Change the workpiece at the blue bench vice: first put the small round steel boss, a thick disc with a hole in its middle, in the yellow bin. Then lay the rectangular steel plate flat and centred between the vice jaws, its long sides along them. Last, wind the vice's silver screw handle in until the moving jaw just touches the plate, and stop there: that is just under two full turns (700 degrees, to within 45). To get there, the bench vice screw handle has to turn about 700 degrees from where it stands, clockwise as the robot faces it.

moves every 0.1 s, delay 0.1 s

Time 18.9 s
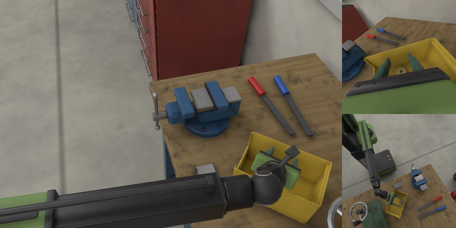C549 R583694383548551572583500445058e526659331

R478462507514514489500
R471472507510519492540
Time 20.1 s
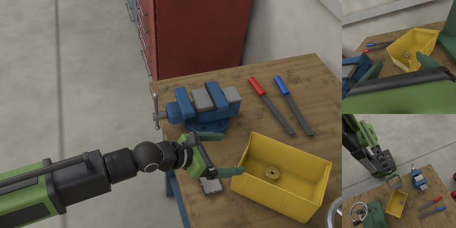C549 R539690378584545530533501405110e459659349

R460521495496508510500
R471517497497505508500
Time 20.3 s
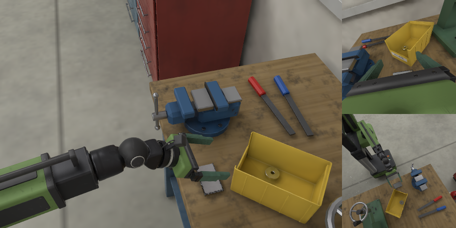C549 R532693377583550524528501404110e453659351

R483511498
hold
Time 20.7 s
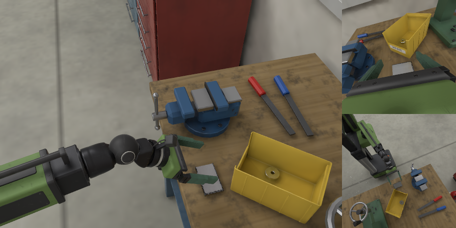C549 R528696377581554522526500403110e450659351

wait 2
R500504500e500504500
R500511500e500511500
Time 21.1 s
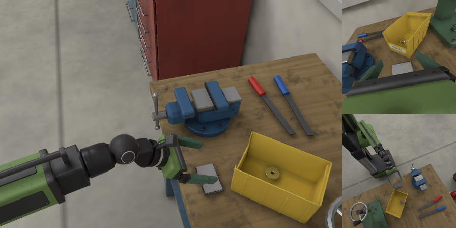C549 R528696377581554522526500403110e450660352

R500520501e500520500
R500528501e501526501
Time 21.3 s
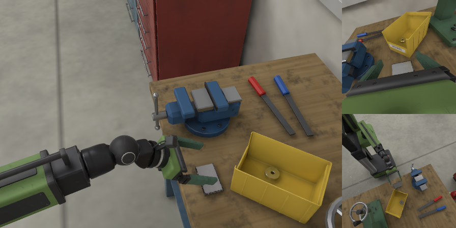C549 R528698377581554522526500403110e450662351

R500534501e502529501
R500535500e502530501
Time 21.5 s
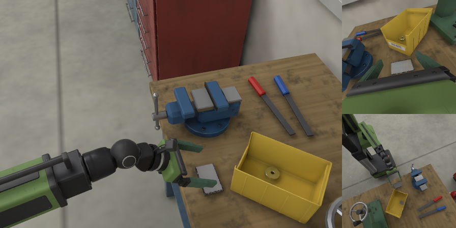C549 R528703377581554522526500403110e451667352

R500532500e500530500
R500524500e498526499
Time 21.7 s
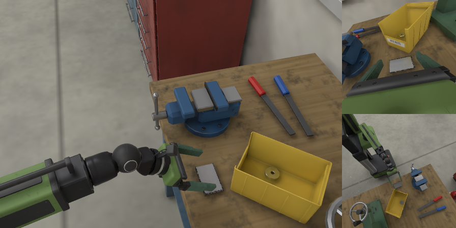C549 R528709377581555522526500403110e451672352

hold
hold
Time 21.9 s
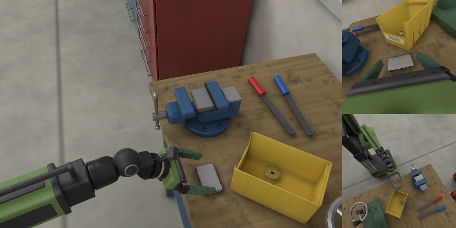C549 R528712377581554522526500403110e451676352

hold
hold
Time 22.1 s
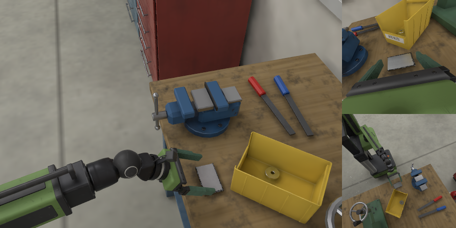C549 R528712377581554522526500403110e450676352

R504506501499500503500
R509513503498500506500
R512517504498500509500
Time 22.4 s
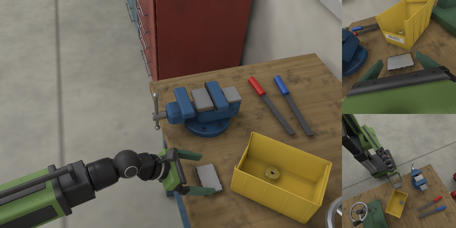C549 R528713377581555521526500403110e452676352

R511518504497500509500
R508516503498500509500
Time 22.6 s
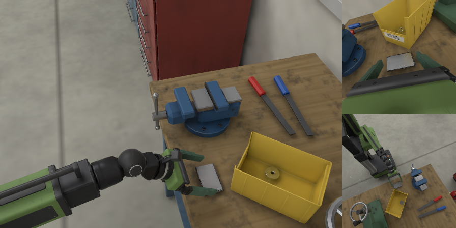C549 R530716378578559521525500403110e456676354

R505514502498500507500
R503511501499500506500
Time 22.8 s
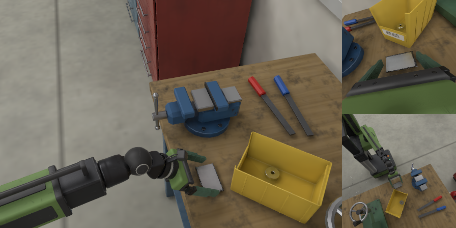C549 R532718378575563520525500403110e459676355

R501508500499500505500
R501505500
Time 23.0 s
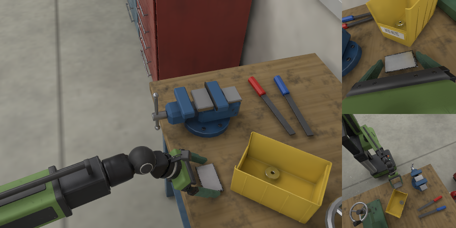C549 R532720378573566519525500403110e461676355

hold
hold
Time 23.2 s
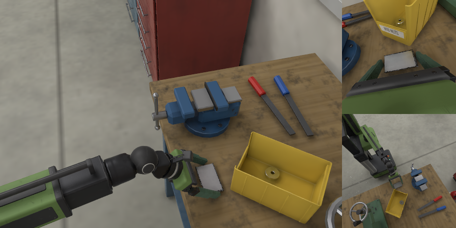C549 R532721378572567519525500403110e461676355

R500500500500500500476
hold
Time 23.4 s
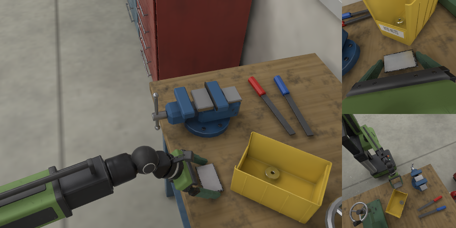C549 R532721378572567519525500403110e461676355

hold
hold
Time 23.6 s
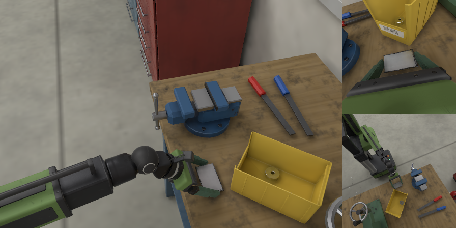C549 R532721378572567519525500403100e461676355

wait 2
R500498501
R500493501e500493501
R500485501e500485501
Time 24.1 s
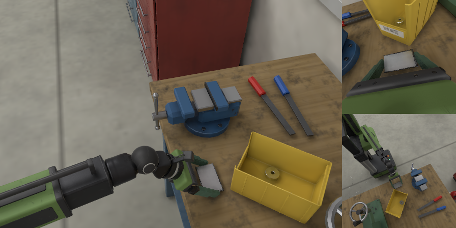C549 R532721378572567519525500403099e462675355

R499475500e498478501
R499466500e496473500
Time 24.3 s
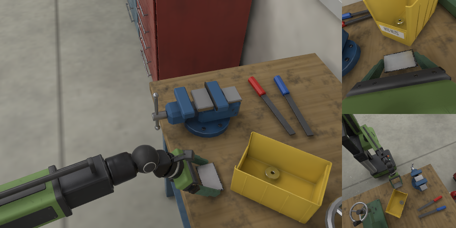C549 R532719379571567519525500403099e462672355

R499462500e494470499
R499462500e495470500
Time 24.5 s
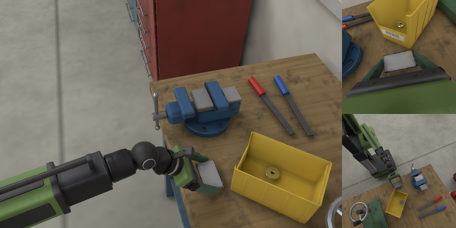C549 R532714379572567519525500403100e461668355

R499463499e497470500
R499465500e498470500
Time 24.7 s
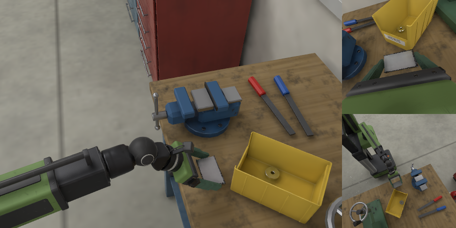C549 R532708379573566519525500403100e461662355

R499465500e498470500
R499465500e499470501
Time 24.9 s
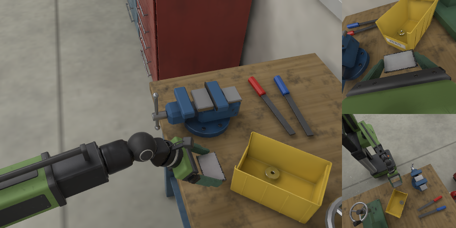C549 R532703378573566519525500403100e461657355

R500466500e499470500
R500469500e501470501
